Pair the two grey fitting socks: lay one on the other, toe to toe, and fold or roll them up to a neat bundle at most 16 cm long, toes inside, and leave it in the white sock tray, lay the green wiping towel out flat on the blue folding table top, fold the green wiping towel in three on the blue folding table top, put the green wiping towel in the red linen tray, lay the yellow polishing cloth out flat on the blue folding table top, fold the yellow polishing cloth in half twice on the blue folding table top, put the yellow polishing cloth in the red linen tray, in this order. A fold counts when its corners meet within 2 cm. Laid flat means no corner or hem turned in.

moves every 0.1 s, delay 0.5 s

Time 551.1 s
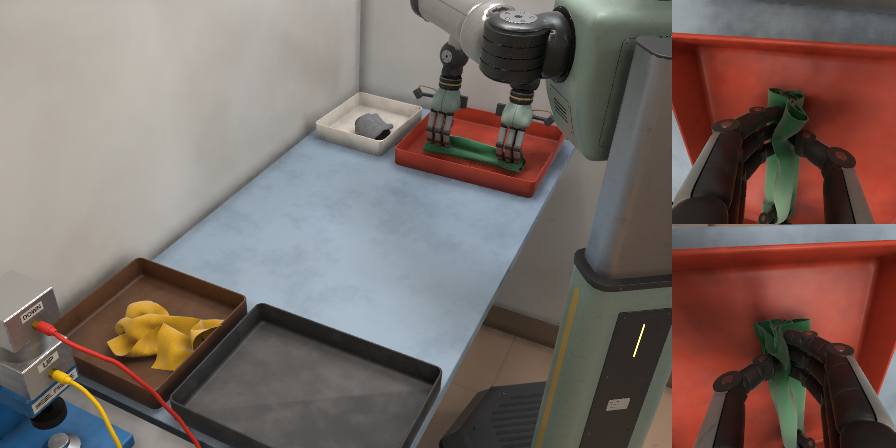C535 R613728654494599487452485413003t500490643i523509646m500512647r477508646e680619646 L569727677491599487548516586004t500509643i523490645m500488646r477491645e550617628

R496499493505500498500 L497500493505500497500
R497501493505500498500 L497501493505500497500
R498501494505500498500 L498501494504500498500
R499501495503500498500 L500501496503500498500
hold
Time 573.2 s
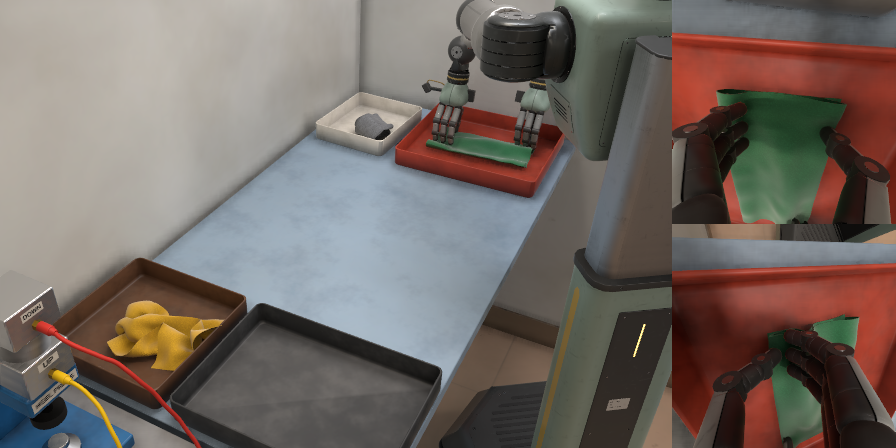C535 R630730678485595473454469416003t500488645i523509646m500509646r477509646e684624646 L577730693492599488548514587083t500552645i523450647m500451647r477451647e577629631

hold
hold
hold
hold
Rt500501500
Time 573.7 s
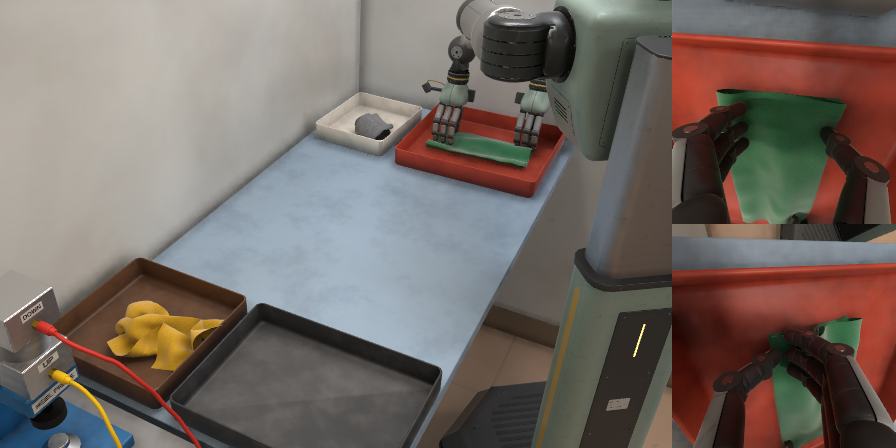C535 R630731678486595473454470417003t500489645i523509646m500509646r477509646e683624646 L577730693492599488548514587083t500552645i523450647m500451647r477451647e577629631

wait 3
R500500498
R500501498
R500501498t500499500
R500501498
hold
Rt500498501
hold
hold
R501497500
R501493501t500497501
R501489500t500498501
R501486499t500499500
R501484498t500501500
R502484498
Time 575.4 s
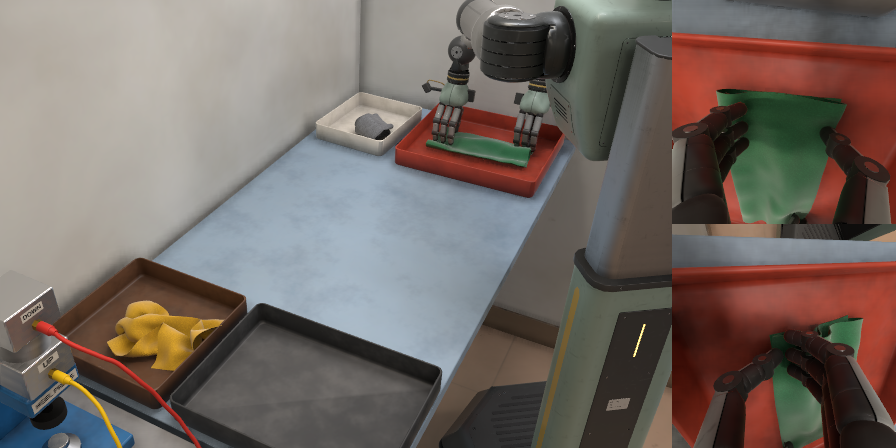C535 R630731678486595473454470416002t500490644i523509646m500509646r477509646e682624646 L577730693492599488548514587083t500552645i523450647m500451647r477451647e577629631

R502487498
R501491497
R500495497
hold
hold
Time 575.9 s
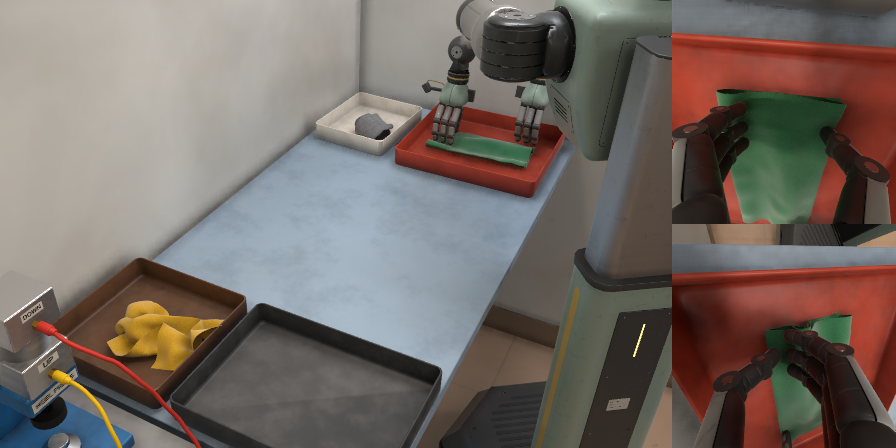C535 R631725678486595473454470416003t500488645i523509646m500509646r477509646e685620647 L577730693492599488548514587083t500552645i523450647m500451647r477451647e577629631

R499499496501500500500t500498500i500502500m500502500r500502500 Lt500500499
R497498492t500494500i500505500m500506500r500505500
R495498488502500499500t500491500i500509500m500509500r500509500
R494498484502500499500t500489500i500511501m500511501r500511501
R493498483502500499500t500488500i500512501m500512501r500512501
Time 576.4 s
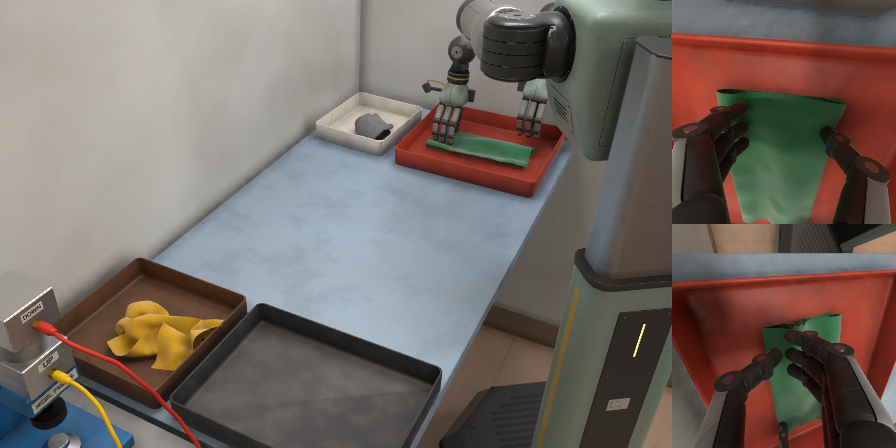C535 R631722678486595473454470417003t500489645i523509646m500509646r477509646e686618647 L577730693492599488548514587083t500552645i523450647m500451647r477451647e577629631

R494498483502500499500t500487500i500512500m500512500r500512500 Lt500500501
R494498483503500499500t500487500i500512500m500512500r500512500
R494499484503500499500t500487500i500512500m500512500r500512500
R494499484502500499500t500487500i500512500m500512500r500512500
R495499483502500499500t500487500i500512500m500512500r500512500
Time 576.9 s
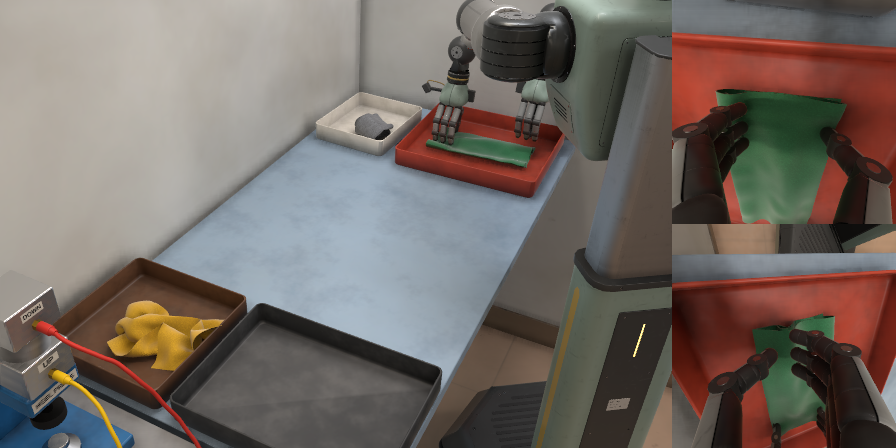C535 R628721673487596476454472416020t500480645i523519646m500518647r477519647e690617647 L577730693492599488548514587084t500552644i523450647m500451647r477451647e577629631

R496500483502500499500i500509500
R496500484502500499500
R496499485503500499500
R496499484503500499500
R496500484502500499500r500501500 Lt500499501
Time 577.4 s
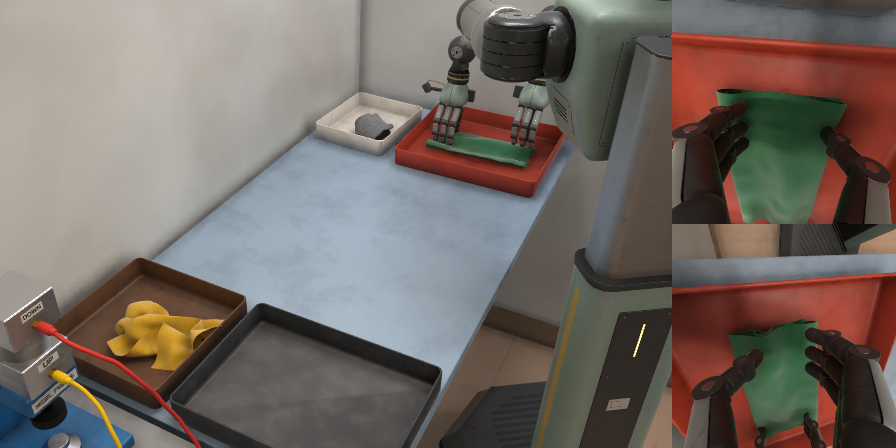C535 R625721664489597480453478415055t500463645i523536647m500536647r477536647e692617647 L577730693492599488548514587084t500552645i523450647m500451647r477451647e577629631

R497500484501500499500m500501500
R498501484501500499500
R498502484501500499500e496500500
R498504483501500499500 L499500495499500500500
R498505484502500499500 L499500495
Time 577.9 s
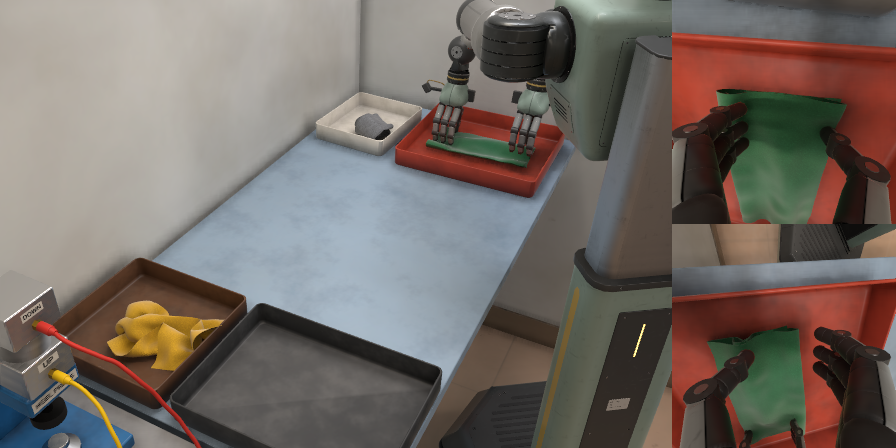C535 R623721656491599485453483414069t500456645i523543647m500542647r477542647e692617647 L577730693492599488548514587084t500552645i523450647m500451647r477451647e577629631

R499508486 Lt500500499
R499510490
R499510494
R499508497
R500504499
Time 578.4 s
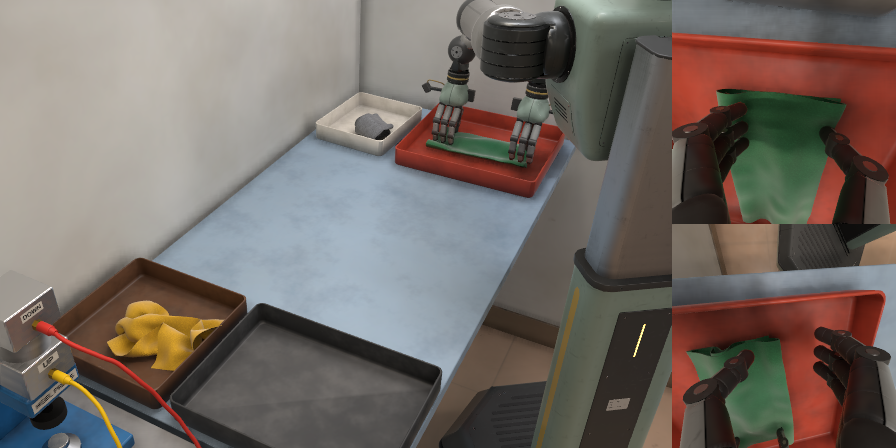C535 R621723648493599487452485413069t500456645i523543647m500543647r477543647e691618647 L577730693492599488548514587083t500552646i523450647m500451647r477451647e577629631

hold
hold
hold
R500500499 Lt500499501
R499502499
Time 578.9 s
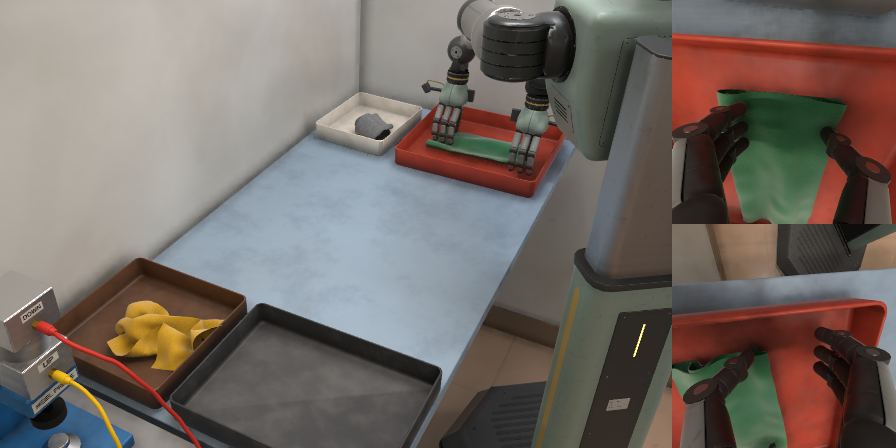C535 R621728644493599488452486413070t500456645i523543647m500543647r477543647e690621647 L577730693492599488548514587084t500552645i523450647m500451647r477451647e577629631

R499503498501500499500
R499503498
R499503499
R499502499
L500500496
hold
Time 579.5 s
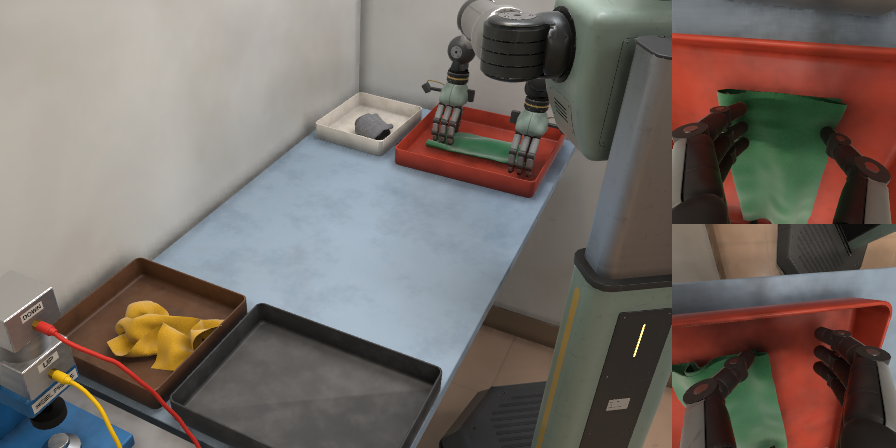C535 R621729644494599489452487413070t500456645i523543647m500543647r477543647e689622647 L577730693492599488548514587084t500552645i523450647m500451647r477451647e577629631

hold
hold
R500501499
R501502498
R501502498
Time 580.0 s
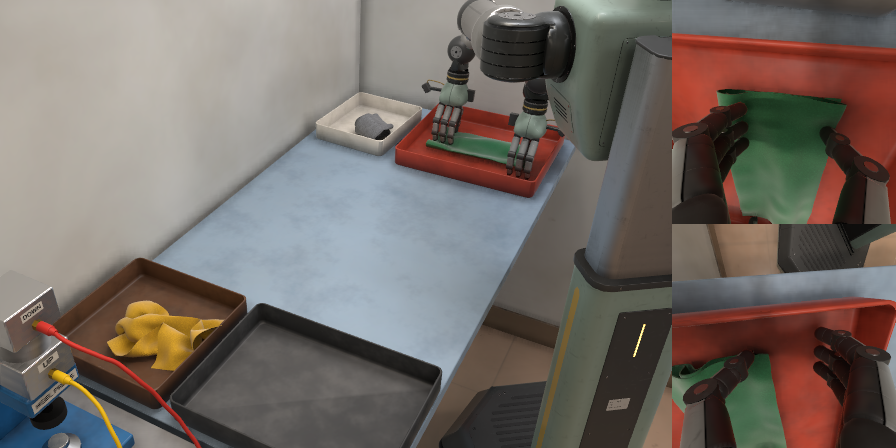C535 R620730644494599489452487413070t500456645i523543647m500543647r477543647e689622647 L577730693492599488548514587083t500551645i523450647m500451647r477451647e578629631

R501502498500500501500
hold
Lt500500499
hold
hold
Rt500500499
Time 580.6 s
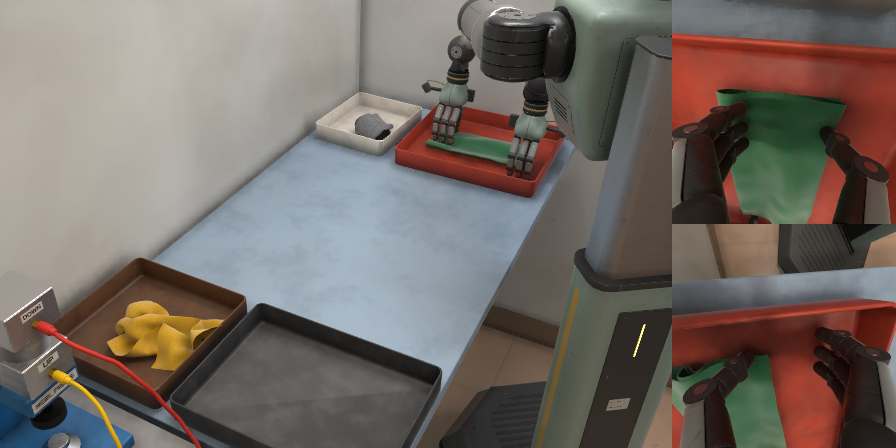C535 R620730644494599489452488413070t500455645i523543647m500543647r477543647e689623647 L577730693492599488548514587083t500552645i523450647m500451647r477451647e578629631

hold
R501500499 Lt500499501
hold
hold
R500500499
Rt500500501
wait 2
